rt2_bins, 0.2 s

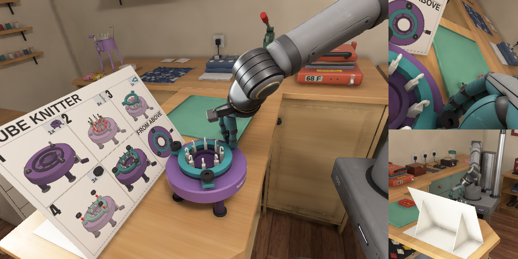R 457 0 119, 1 0 -100, 40 -92 0, 19, tips 13 23 104, 18 54 105, 4 55 106. Base. Camera 419 448 425, 23 -82 -52, -97 -20 -11

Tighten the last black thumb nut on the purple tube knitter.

0 128 128 128 130 127 63 244 128 128 128 128 128 128 128 128 128 128 128 128
